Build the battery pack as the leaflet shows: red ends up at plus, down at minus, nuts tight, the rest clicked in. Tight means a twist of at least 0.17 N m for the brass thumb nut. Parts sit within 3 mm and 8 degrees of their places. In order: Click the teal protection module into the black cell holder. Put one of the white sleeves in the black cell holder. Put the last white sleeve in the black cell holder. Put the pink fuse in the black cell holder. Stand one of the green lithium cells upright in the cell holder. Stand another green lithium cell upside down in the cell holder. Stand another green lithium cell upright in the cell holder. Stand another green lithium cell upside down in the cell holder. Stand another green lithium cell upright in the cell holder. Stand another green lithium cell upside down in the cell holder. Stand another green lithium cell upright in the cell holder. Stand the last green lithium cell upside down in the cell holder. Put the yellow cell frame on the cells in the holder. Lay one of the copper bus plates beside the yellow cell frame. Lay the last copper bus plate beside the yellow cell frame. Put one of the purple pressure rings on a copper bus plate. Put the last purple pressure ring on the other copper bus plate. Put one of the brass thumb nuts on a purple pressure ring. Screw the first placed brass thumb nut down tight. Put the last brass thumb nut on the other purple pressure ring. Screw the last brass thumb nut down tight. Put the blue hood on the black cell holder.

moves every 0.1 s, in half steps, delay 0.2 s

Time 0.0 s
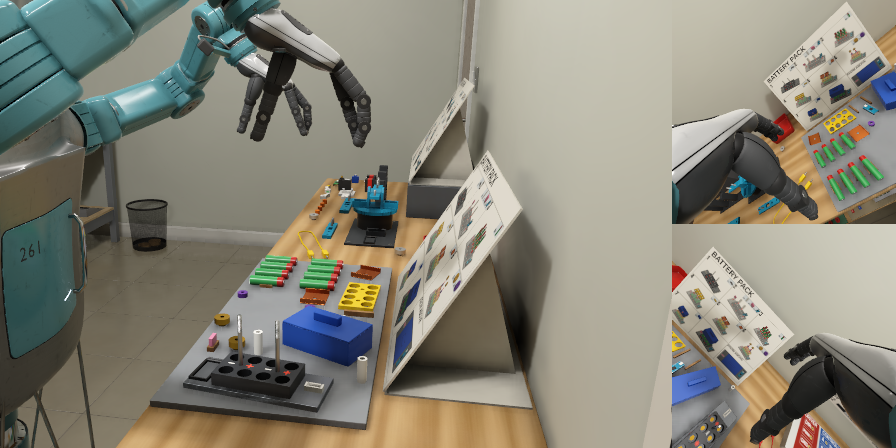C515 R492522426500600500600500497096t515488623i521606624m504606625e436506369 L470536535500600500400500503096t515512623i521394624m504394625e412524589

hold
R500502500 L500502500
Re498496498 Le494494501
R502502500e497490496 Le490486503
Re493482493 L500500500e483480504
Re493482493 Le483476506
Re493484493 Le483478504
R500500500e493484495 L500500500e487478504
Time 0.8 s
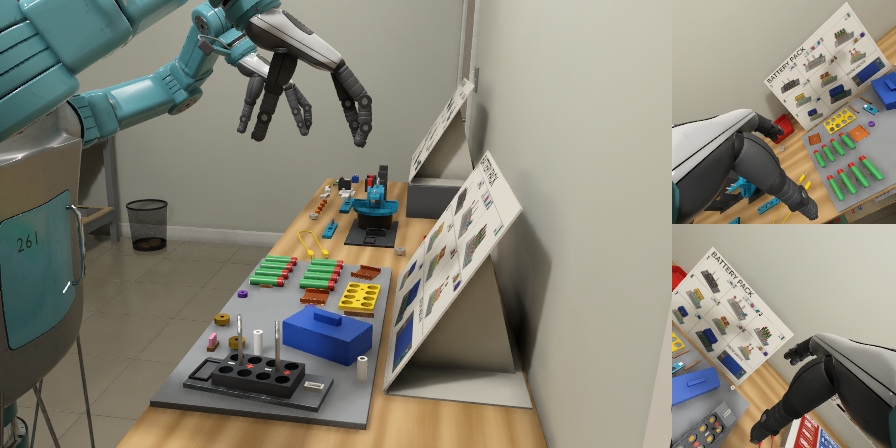C515 R492522426500600500600500497096t515488623i521606624m504606625e435504368 L470536535500600500400500503096t515512623i521394624m504394625e410522589

Re495486495 Le490482503
hold
L500500500
hold
hold
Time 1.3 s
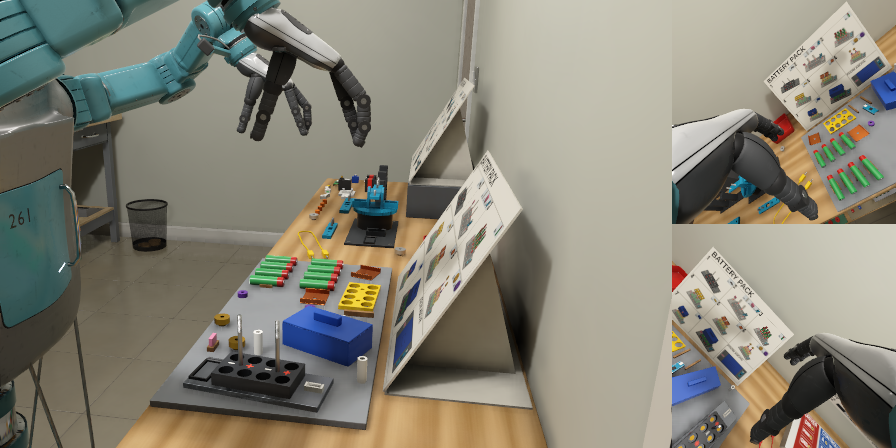C515 R492522426500600500600500497096t515488623i521606624m504606625e433500367 L470535535500600500400500503096t515512623i521394624m504394625e407517590

hold
hold
R477528473500494500500 L496530487500510500500
R454556448500488500500 L491562475500518500500
R442572432500486500500 L486576466500522500500
